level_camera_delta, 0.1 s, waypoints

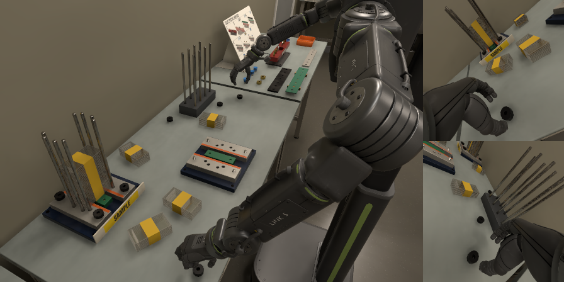R 143 602 1246, 0 100 0, -97 0 -25, 45, tips 13 11 105, 17 69 105, 3 69 105, -11 69 102, -23 71 91. L -27 635 363, 0 100 0, 96 0 -28, 46, tips 13 -10 104, 20 -69 105, 6 -68 106, -8 -33 56, -18 -32 51. Base. Camera 691, 0 61 79, 100 -1 0

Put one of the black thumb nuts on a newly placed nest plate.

R500500500500500500501t500500500i500500500m500500500r500501500l500500500 L500525500499501500493t500492500i500504500m500504499r500500500l500500500 B500500500
